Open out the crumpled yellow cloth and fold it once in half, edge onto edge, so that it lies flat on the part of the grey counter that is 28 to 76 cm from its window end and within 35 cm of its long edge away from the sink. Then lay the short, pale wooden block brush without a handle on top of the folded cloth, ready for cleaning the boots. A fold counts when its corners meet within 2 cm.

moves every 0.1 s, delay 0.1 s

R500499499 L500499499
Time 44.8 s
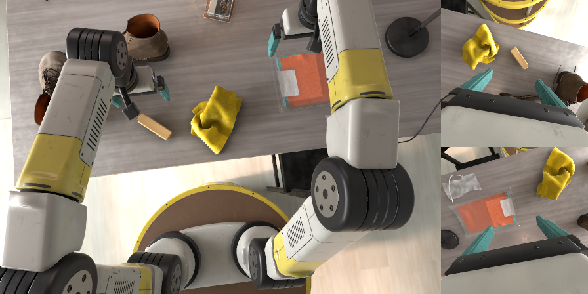C583 R551681332500600500401500487110e553607244 L456684300500600500401500487110e449599213

R498503498500500502500 L499503498500498500500
R496509497499499506497 L499509497500494500500
R492518495498498511500 L498518495500487500500
R487527494496497517484 L497528493500481500496
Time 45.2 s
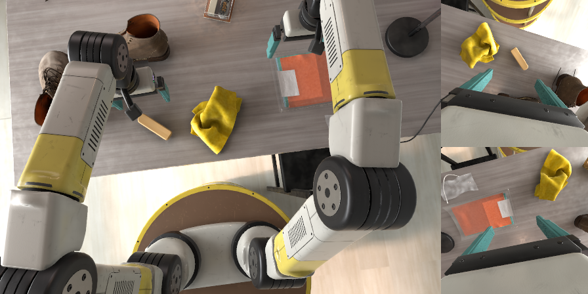C583 R550685331491600498401491486107e555608245 L455688299500600500403500477110e449599214

R484532493495496521500 L495533492501477500500
R484535493496496523486 L495535492501476500497
R483535493496496523500 L496535491500475500500
R484534493495496523487 L496536491500475500497
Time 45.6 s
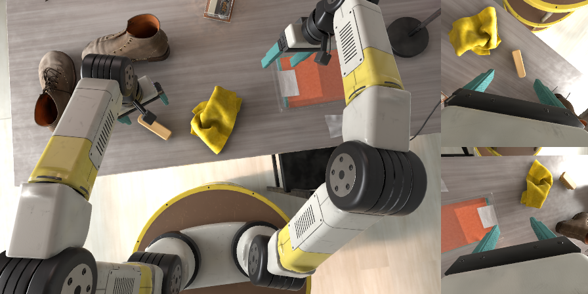C583 R542700329460591489411458482080e563614251 L454704296500600500418500443103e449600215

R484533492495496524500 L496536492500476500500
R484533492496496523487 L496536492500478500496
R484532492496497520500 L497534494501483500500
R484530493497498516492 L497533496501490500500
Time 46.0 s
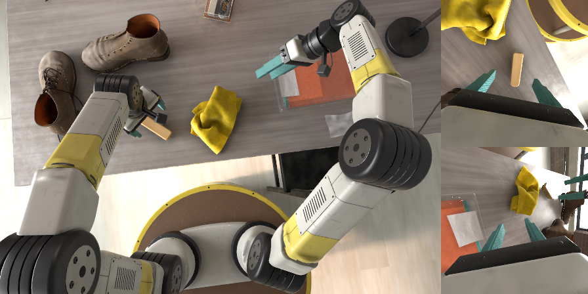C583 R535715326433571480431430481054e573626261 L452720293500600500441500420096e449601221

R485527494498498510500 L498527497500495500500
R486524494499499504500 L499518498
R488518495500500501500 L500509499
R491512496 L500503499
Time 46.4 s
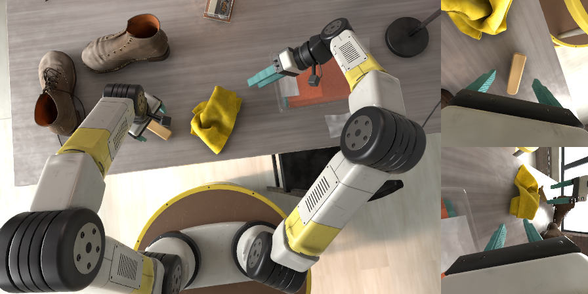C583 R529726324427564478439423481046e576632266 L452729293500600499444500417096e450603226

R495507497
R498502498
hold
hold
hold
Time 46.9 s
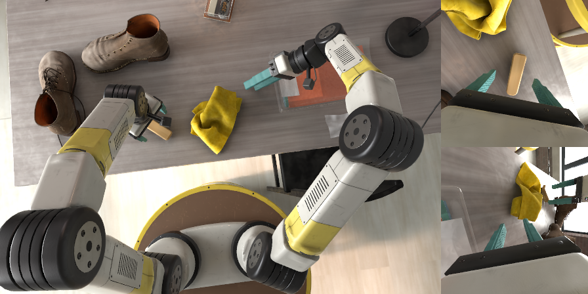C583 R528728324427564478438423481046e576632267 L452729293500600500444500417096e450603226

hold
hold
R499498498 L499499498
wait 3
R497500498 L498502498
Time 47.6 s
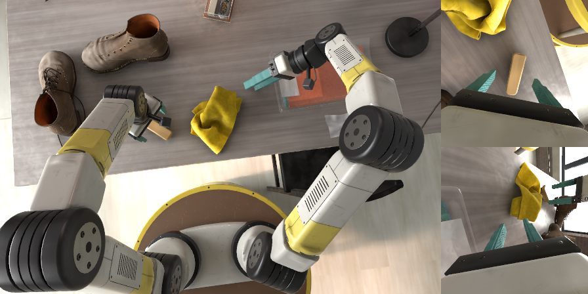C583 R528728323427564478438423481046e575632267 L452729293500600500444500417096e450603226

R494500497500500500503 L498505498501499500500
R489501496 L498510498
R485501495500500500510 L498514498
R483501495 L499513498
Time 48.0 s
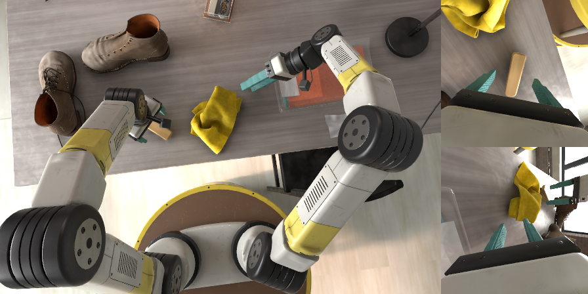C583 R524729322427564478438423481049e574631267 L451733292500600500445500417096e449604228

R483501495500500500514 L500510499500500500460
R483501495 L500505499500500500460
R482501494 L499501499500500500460
R481500493 L499500499500500500460
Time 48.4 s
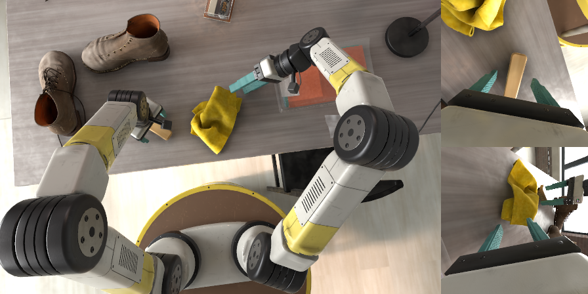C583 R516729320427564478438423482063e572630267 L451736292500600500445500417067e450605230

R482499494 L500499499500500500460
R485497494500500501500 L500499499500500500460
R488495494500500502500 L500499499500500500460
R495492496500500503500 L500500499500500500462
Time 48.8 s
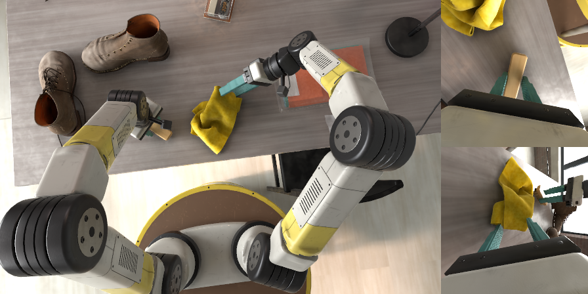C583 R509729318426563477440422482063e570629266 L451736292500600500445500417033e450605230

R500490497499500503490
R503492498499500503500
R504497499499500503476
R505500500499500503500
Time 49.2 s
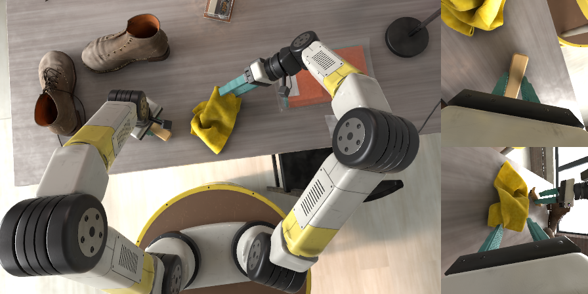C583 R510726318423560477443420483048e571629266 L451736292500600500445500417033e450605230

R504502500500500502476
R504503500500500502500
R504503499499500502486
R504502499
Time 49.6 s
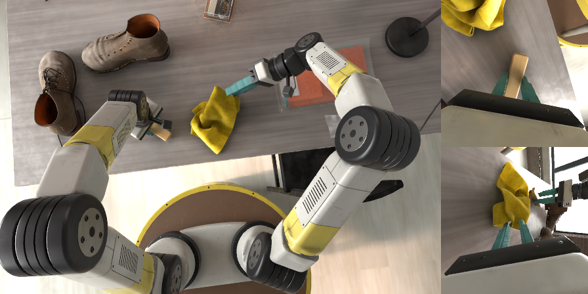C583 R512727318421557476446418483014e573631267 L451736292500600500445500417033e450605230

R503501500500500501495
R501500499500500501495
R500500499
hold
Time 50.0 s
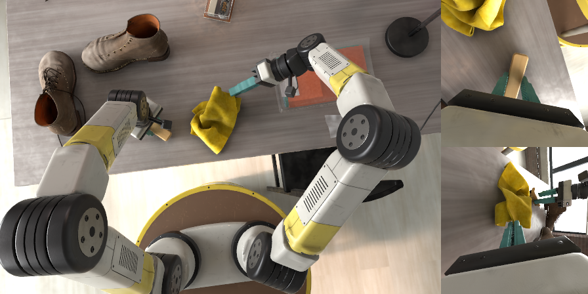C583 R513728318420556476447417484003e574632267 L451736292500600500445500417033e450605230

hold
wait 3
R499494498502499499500 L497495498
R500486497503496499500 L493489498500499500500
R500476496505493499500 L485485497500494500500
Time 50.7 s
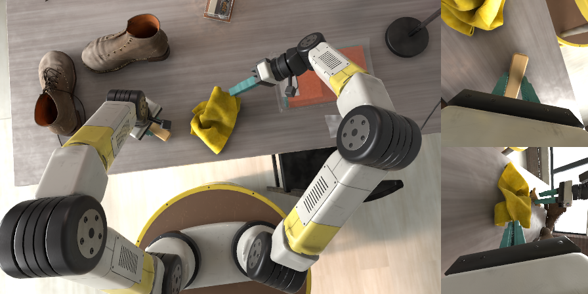C583 R513725318422557475447418480003e574630266 L450734292500600500445500416033e449604228

R500469496507492499500 L476485495500489500500
R500465495508491499500 L468489494500484500500
R500464494508489499500 L464494494500479500500
R500464492509488498500 L461496494500477500500
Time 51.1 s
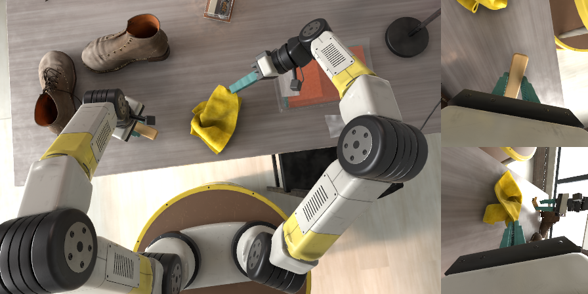C583 R513710316426561471449422464003e571623260 L437729290500600500467500406033e446603224

R500464489511487498500 L461497494500477500500
R501464486512485498500 L464500494500479501500
R501465484512484498500 L468505495500483501500
R502466483513484498500 L475511496500489500500
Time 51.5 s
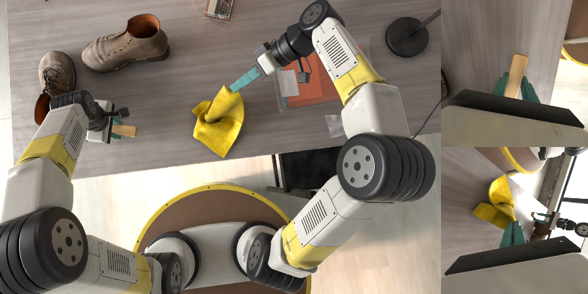C583 R514695311435569468457432440003e567615251 L421730288500600500498500400033e442604225

R502465483513484498500 L484515497500495500500
R502465483513483498500 L492513498
R502465483513483497500 L497509498500500500525
R502465484513484497500 L500505499
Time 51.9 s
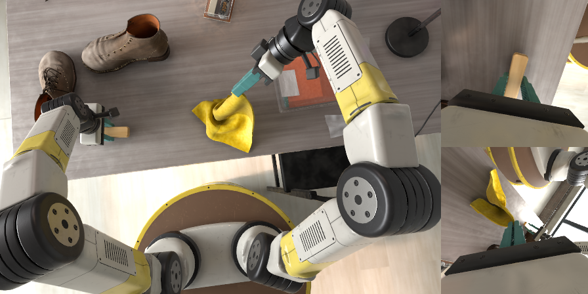C583 R515680304446578468473449419003e563607239 L416736287500600499503499400033e440606229

R502466484513484498500
R502469485512485498500 L501499499
R501471486511486498500 L500497499
R501473487510486498500 L500488499
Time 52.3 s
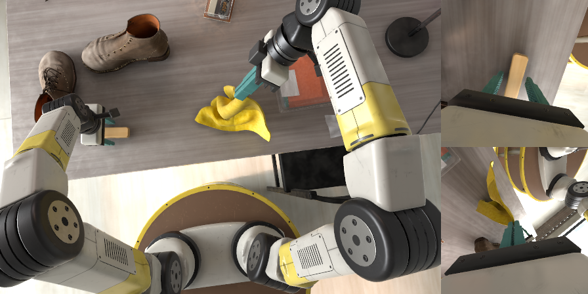C583 R515666297456586473492466406003e559602229 L416736287500600499502499400058e440606229

R502474487510487498500 L501479499
R502475487510487498500 L504471498501499498500
R501475487511487498500 L509467497501498495500
R502475488511487498500 L519472496502498488500
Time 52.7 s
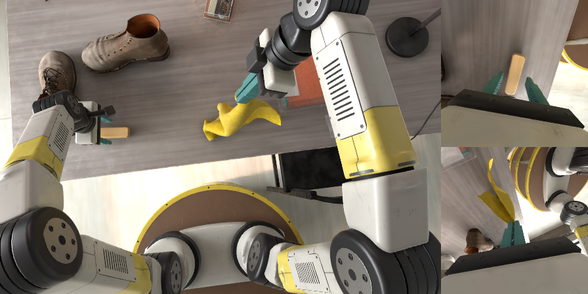C583 R516654292464591479511482402003e556599220 L418724287504600500504500400058e441603221

R502475488510487498500 L528479494503497482496
R501476488510488498500 L534483493503496479500
R501477489509489498500 L537484492503495477492
R501482491507491499500 L537484492504495476500
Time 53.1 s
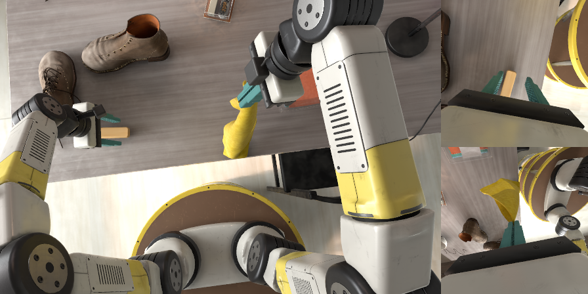C583 R516644288470594487528496404003e554597211 L432716284533594506510503401057e439601214

R501489494504494499500 L537484492504495476489
R501495496502497500500 L537483492504495476500
R500498498 L537482493504495476496
L536482492504495476500
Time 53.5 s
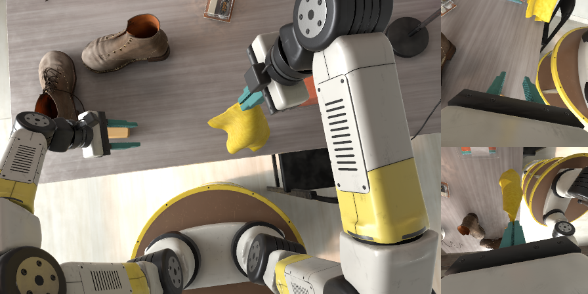C583 R517641286471595490534500406003e553596209 L448708281563577515519504402042e437601210

L535482492504495476496
L534482493504495476500
L531483493504496478494
L523487494503497483500
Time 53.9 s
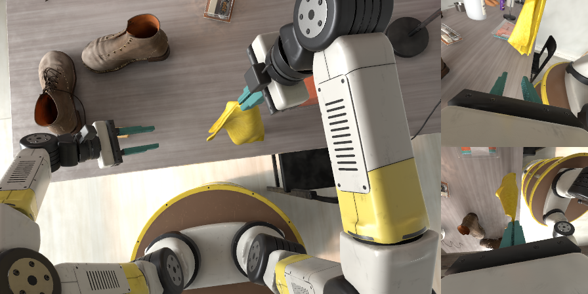C583 R516641286471595489534500406003e553596209 L463701278583550524527501404032e435601210

L515491496502498489500
L508495498
L503498498500500498500
hold
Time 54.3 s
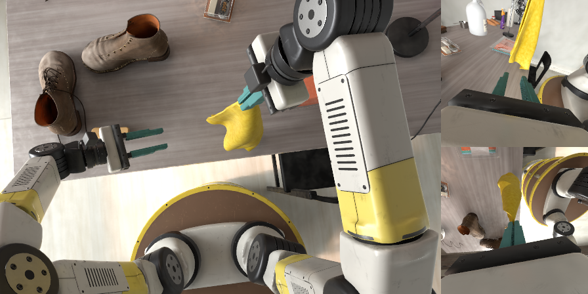C583 R516641286471595489534500406003e553596209 L467698278587541526529500404032e434602211

L500500499
hold
hold
hold
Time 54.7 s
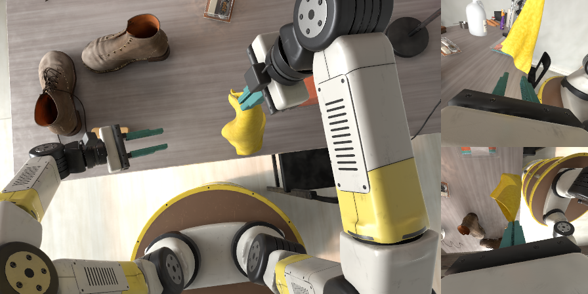C583 R516641286471595489534500406003e553596209 L467699278588540526529500404032e434602212

R502500499 L501500499
hold
R501499498 L501499499
R500499498
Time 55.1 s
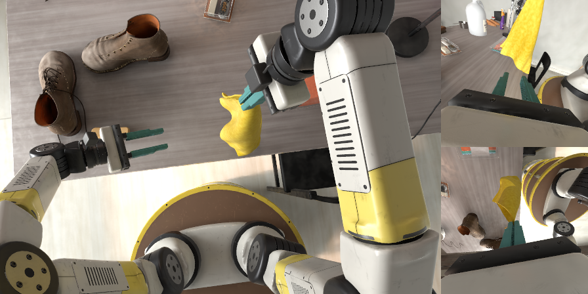C583 R517641286471595489534500406003e553596209 L467699278588541526529500404032e434602212

hold
hold
hold
hold
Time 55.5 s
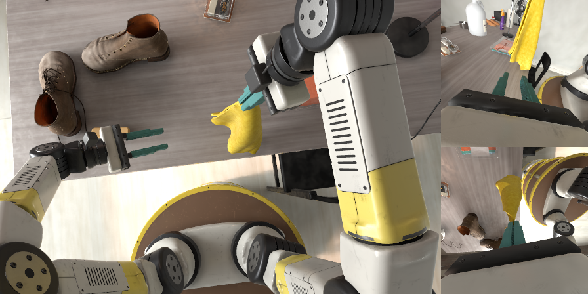C583 R517641286471595489534500406003e553596209 L467698278588541526529500404032e434602212

hold
hold
hold
hold
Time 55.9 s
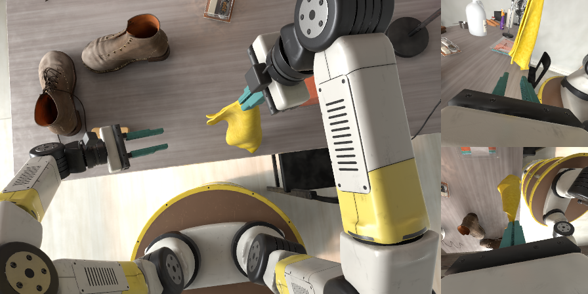C583 R517641286471595489534500406003e553596209 L467698278588541526529500404032e434602212

hold
hold
hold
hold
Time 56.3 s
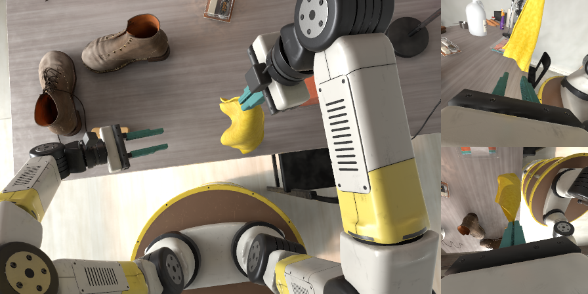C583 R517641286471595489534500406003e553596209 L467698278588541526529500404032e434602212

hold
hold
hold
hold
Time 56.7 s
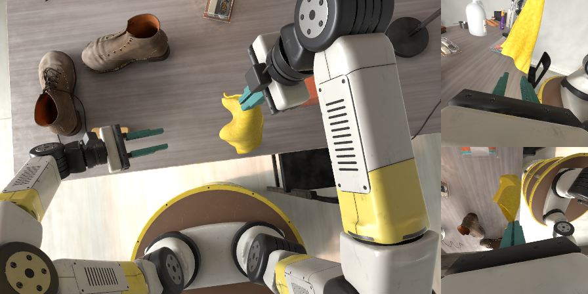C583 R517641286471595489534500406003e553596209 L467698278588541526529500404032e434602212

hold
hold
hold
hold
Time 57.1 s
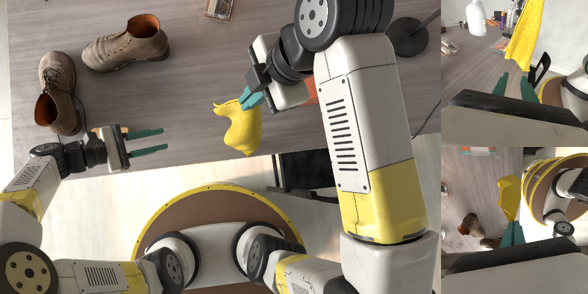C583 R517641286471595489534500406003e553596209 L467698278588541526529500404032e434602212

hold
hold
hold
hold
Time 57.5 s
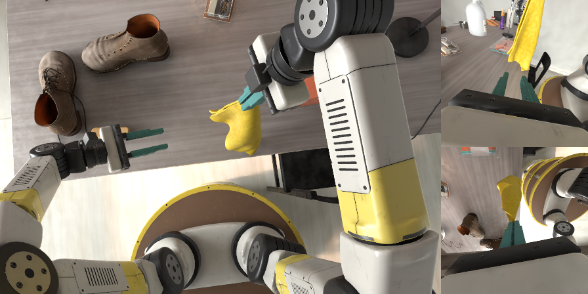C583 R517641286471595489534500406003e553596209 L467698278588541526529500404032e434602212

hold
hold
hold
hold
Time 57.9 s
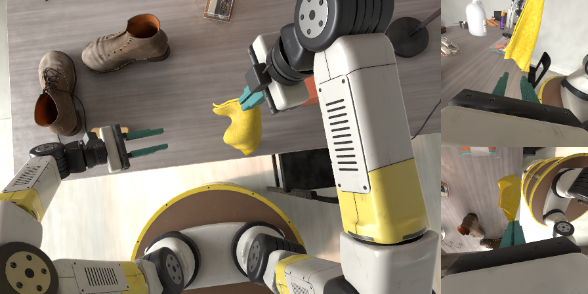C583 R517641286471595489534500406003e553596209 L467698278588541526529500404032e434602212

hold
hold
hold
hold
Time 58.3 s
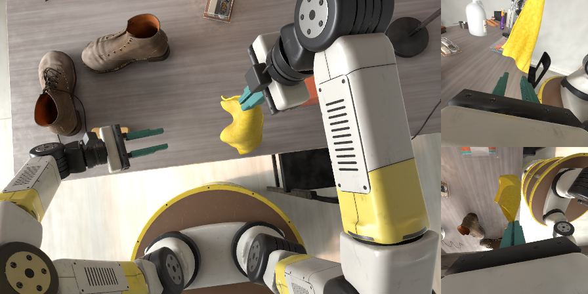C583 R517641286471595489534500406003e553596209 L467698278588541526529500404032e434602212

hold
hold
hold
hold
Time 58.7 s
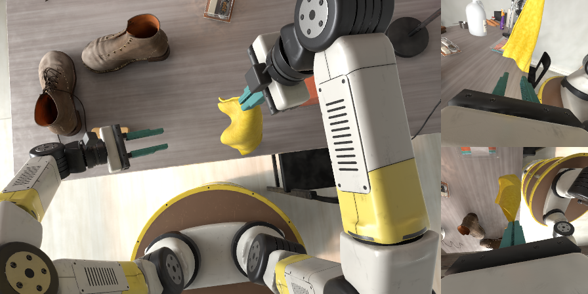C583 R517641286471595489534500406003e553596209 L467698278588541526529500404032e434602212

hold
hold
hold
hold
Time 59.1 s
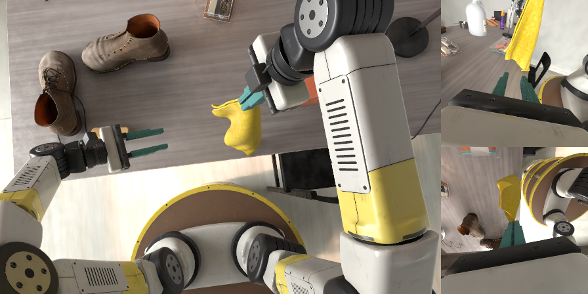C583 R517641286471595489534500406003e553596209 L467698278588541526529500404032e434602212

hold
hold
hold
hold
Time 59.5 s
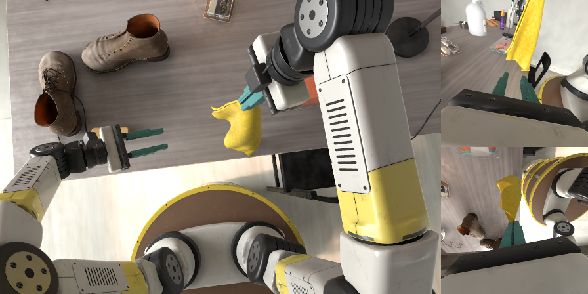C583 R517641286471595489534500406003e553596209 L467698278588541526529500404032e434602212

hold
hold
hold
hold
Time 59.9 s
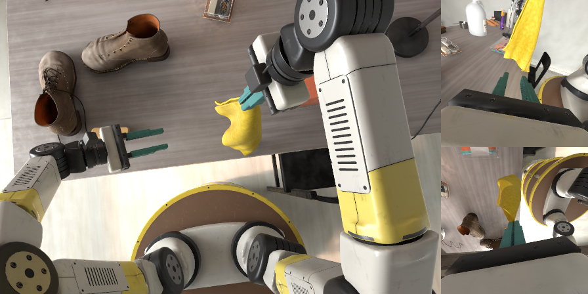C583 R517641286471595489534500406003e553596209 L467698278588541526529500404032e434602212

hold
hold
hold
hold
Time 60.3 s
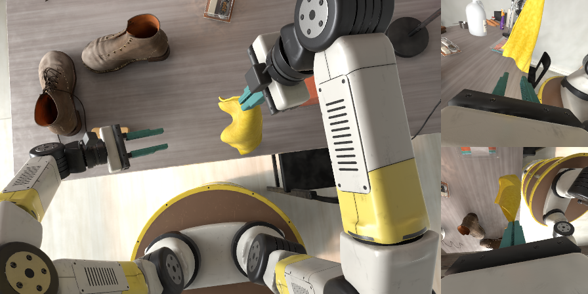C583 R517641286471595489534500406003e553596209 L467698278588541526529500404032e434602212

hold
hold
hold
hold
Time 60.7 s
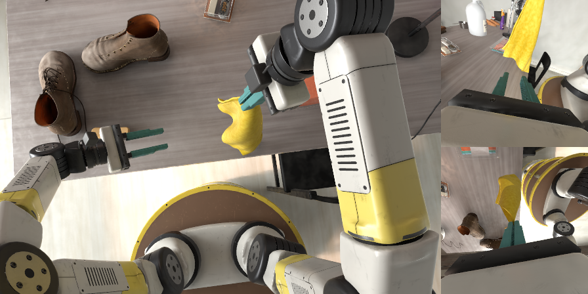C583 R517641286471595489534500406003e553596209 L467698278588541526529500404032e434602212

hold
hold
hold
hold
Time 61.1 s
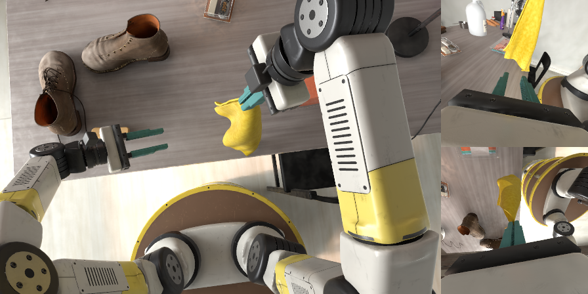C583 R517641286471595489534500406003e553596209 L467698278588541526529500404032e434602212

hold
hold
hold
hold
